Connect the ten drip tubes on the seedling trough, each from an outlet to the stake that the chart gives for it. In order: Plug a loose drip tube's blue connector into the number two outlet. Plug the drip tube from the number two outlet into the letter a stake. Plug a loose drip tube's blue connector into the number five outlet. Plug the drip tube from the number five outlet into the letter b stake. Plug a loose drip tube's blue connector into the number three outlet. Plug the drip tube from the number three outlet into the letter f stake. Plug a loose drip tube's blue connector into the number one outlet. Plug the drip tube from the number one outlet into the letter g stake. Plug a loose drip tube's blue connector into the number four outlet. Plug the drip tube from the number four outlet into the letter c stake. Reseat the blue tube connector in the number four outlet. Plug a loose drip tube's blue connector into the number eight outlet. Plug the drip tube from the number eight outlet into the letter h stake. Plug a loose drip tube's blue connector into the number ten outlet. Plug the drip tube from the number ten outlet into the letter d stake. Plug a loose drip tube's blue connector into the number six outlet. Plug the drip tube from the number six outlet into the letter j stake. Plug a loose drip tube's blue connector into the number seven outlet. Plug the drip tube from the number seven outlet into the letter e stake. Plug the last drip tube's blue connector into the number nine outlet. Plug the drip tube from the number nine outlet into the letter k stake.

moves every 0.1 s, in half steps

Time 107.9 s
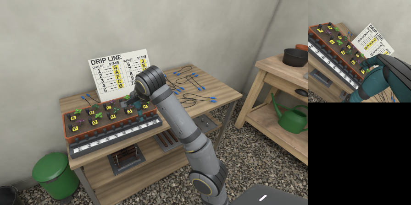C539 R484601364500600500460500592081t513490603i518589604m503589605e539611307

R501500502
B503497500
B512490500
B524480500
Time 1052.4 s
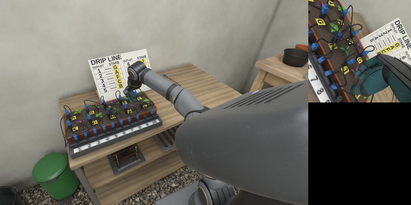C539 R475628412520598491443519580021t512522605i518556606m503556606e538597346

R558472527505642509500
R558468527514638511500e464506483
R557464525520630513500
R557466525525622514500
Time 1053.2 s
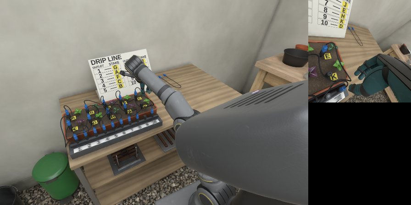C539 R490619419494600497556506583021t512522605i518556606m503556606e530598342

R544484516523562508500e486504496
R534488511519548507500
R525490507512534505500
R516494504507520502500
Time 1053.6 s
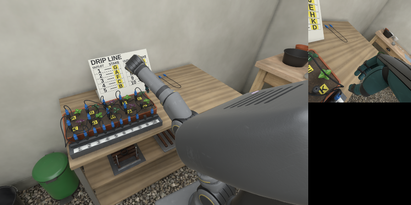C539 R497617422490599513581500559021t512522605i518556606m503556606e528598342

hold
R503498503502504499500
R502500501
hold
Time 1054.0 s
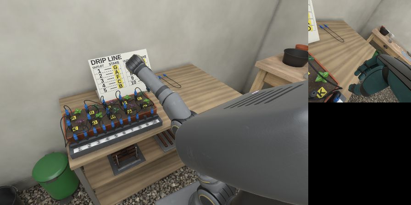C539 R498616423491598515583500555021t512522605i518556606m503556606e528599342

hold
hold
B502498500
B506492500
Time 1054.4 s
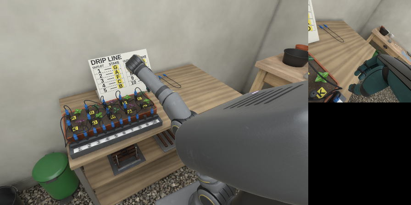C539 R498616423491598515583499555021t512522605i518556606m503556606e528598342

B511483500
R504500505 B517474499
B523466499
B528459499
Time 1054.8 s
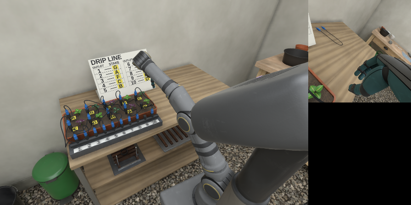C539 R505616434491598515583499555021t512522605i518556606m503556606e534598351

B532453499
B535447499
B539442498
B541439498
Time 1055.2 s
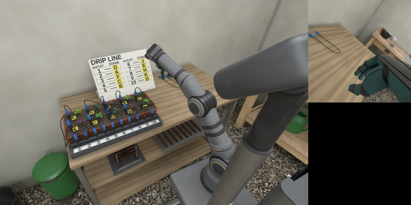C539 R517616453491598515584499555021t512522605i518556606m503556606e547599372

B542438498
B542438499
B541439499
B540441499
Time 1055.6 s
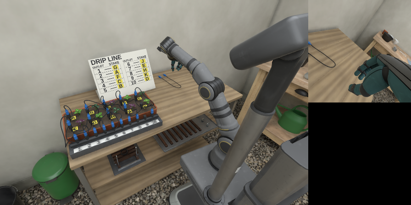C539 R536616482491599515584499555021t512522605i518556606m503556606e563599397

B537444498
B534449498
B530455499
B526462499
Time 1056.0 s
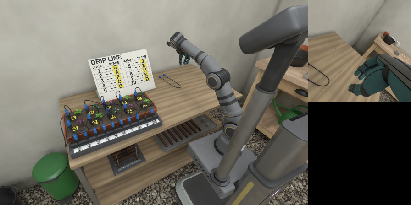C539 R549616502491599515584500554021t512522605i518556606m503556606e577599418

B520470499
B515478500
B509487500
hold
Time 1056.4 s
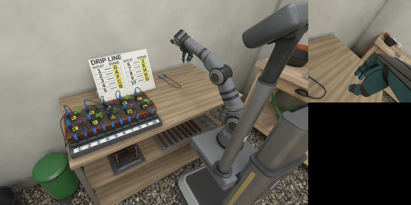C539 R555616510491599515584500554021t512522605i518556606m503556606e583599428

hold
hold
hold
hold
R499512502t500501500m500499500
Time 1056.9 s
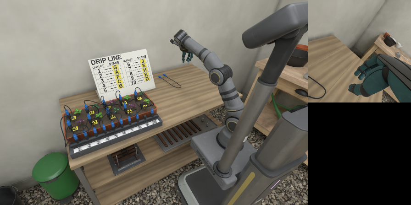C539 R554616510491598515584499554021t512522605i518556606m503556606e583599428

R494528508t500503500i500498500m500497500
R489550514t501506498i500496499m500498499
R487568518t500504500i500497500m500497500
R484586523t500504499i500498499
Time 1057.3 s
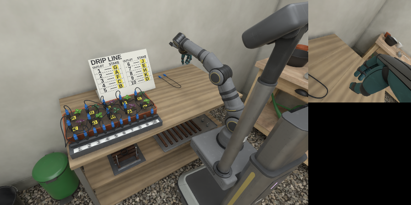C539 R553622511491599515584499554014t513526604i518553605m503554605e583599428

R483598528500498500500t500504499i500498499m500498499
R482606530t500503500i500497500m500496500
R482608530t500502500i500499500m500499500
R483608528t500499501i500501501m500499501
